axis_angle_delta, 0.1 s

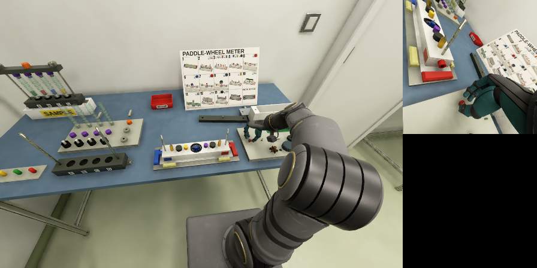R 416 -112 47, 0 0 -100, 85 53 0, 16, tips 13 25 105, 20 53 106, 5 54 105. Base. Head -7 47. Camera 18 149 530, 68 -8 -73, -12 -99 0

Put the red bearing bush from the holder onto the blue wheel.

position: 0.1 0.0 -0.9; rotation: -0.02 -0.67 -0.74 0.1; gripper: 1.4; thumb: 0.0 0.1 0.0; index: 0.0 0.0 0.0; middle: 0.0 -0.1 0.0
base: 0.0 0.0 0.0
